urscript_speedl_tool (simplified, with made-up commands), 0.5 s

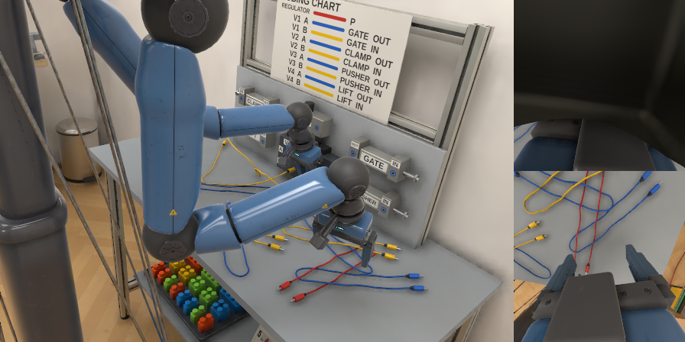R 226 573 734, 17 94 30, 86 0 -50, 94. L 200 624 1132, 26 94 22, 64 0 -77, 26. Base. Camera 702, 4 48 88, 100 -8 0

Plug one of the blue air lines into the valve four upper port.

right: speedl(in_tool([0.000, 0.000, 0.000, 0.00, 0.00, 0.00]), a=5)
right: rq_move(0)
left: speedl(in_tool([-0.122, -0.048, -0.083, 0.22, -0.01, -0.59]), a=5)
left: rq_move(186)
set_base([0.000, 0.000, 0.000])
